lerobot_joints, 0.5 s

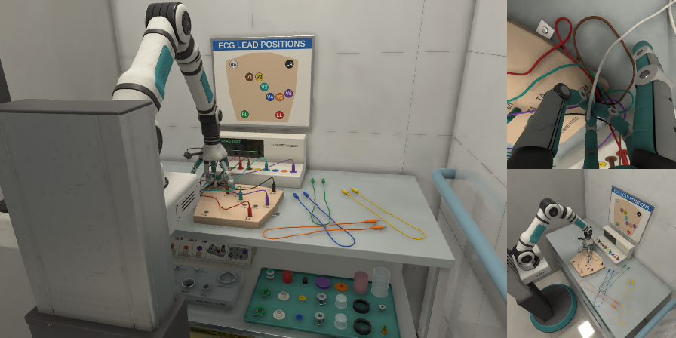R joints -1 42 101 0 37 15, 601 14 58, 0 0 -100, 97 -23 0, 2, tips 0 -8 132, 93 -30 143, 6 6 133, -7 8 133, -97 -32 141. Torso joints 753. Base. Camera -583 -429 570, 91 22 -35, 23 -97 -3
{"j1.pos": -1.5, "j2.pos": 41.6, "j3.pos": 101.0, "j4.pos": -0.2, "j5.pos": 37.4, "j6.pos": 15.2, "grip.pos": 1, "thumb_x.pos": 0.0, "thumb_y.pos": -8.3, "thumb_z.pos": 132.5, "index_x.pos": 93.5, "index_y.pos": -30.4, "index_z.pos": 143.3, "middle_x.pos": 5.9, "middle_y.pos": 6.4, "middle_z.pos": 132.9, "ring_x.pos": -6.5, "ring_y.pos": 8.1, "ring_z.pos": 132.8, "little_x.pos": -97.4, "little_y.pos": -31.7, "little_z.pos": 141.4, "t1.pos": 753.1, "forward.pos": 0.0, "left.pos": 0.0, "turn_left.pos": 0.0}

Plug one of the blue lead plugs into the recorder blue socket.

{"j1.pos": -1.4, "j2.pos": 41.5, "j3.pos": 101.1, "j4.pos": -0.2, "j5.pos": 37.2, "j6.pos": 15.2, "grip.pos": 26, "thumb_x.pos": 0.0, "thumb_y.pos": -28.1, "thumb_z.pos": 133.1, "index_x.pos": 112.4, "index_y.pos": -37.0, "index_z.pos": 129.6, "middle_x.pos": 16.9, "middle_y.pos": 22.9, "middle_z.pos": 132.4, "ring_x.pos": -16.6, "ring_y.pos": 22.8, "ring_z.pos": 132.6, "little_x.pos": -111.7, "little_y.pos": -36.3, "little_z.pos": 129.7, "t1.pos": 753.1, "forward.pos": -0.1, "left.pos": 0.0, "turn_left.pos": 0.0}
